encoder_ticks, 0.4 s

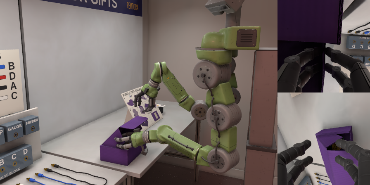R joints -12 -14 62 94 108 155 -46, 513 -133 244, 45 0 -89, -87 21 -44, 46, tips 19 -31 146, 18 31 147, -18 31 146, -18 -31 146. L joints -23 -21 6 115 127 41 126, 540 110 120, 96 2 -28, -3 100 -3, 1, tips 18 8 147, 18 -9 147, -18 -10 146, -18 7 147. Torso joints 715. Base. Camera -69 1271 635, 39 -90 -20, -92 -39 0
1915,1888,2755,3112,3276,3811,1527,46,19,-31,146,18,31,147,-18,31,146,-18,-31,146,1787,1805,2121,3355,3488,2513,3477,1,18,8,147,18,-9,147,-18,-10,146,-18,7,147,715,0,0,2048

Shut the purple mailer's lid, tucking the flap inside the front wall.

1785,1937,2877,2835,3301,3745,1573,46,19,-31,146,18,31,147,-18,31,146,-18,-31,146,1775,1810,2073,3402,3475,2526,3484,17,18,19,146,18,-17,146,-18,-18,146,-18,17,146,715,0,0,2048
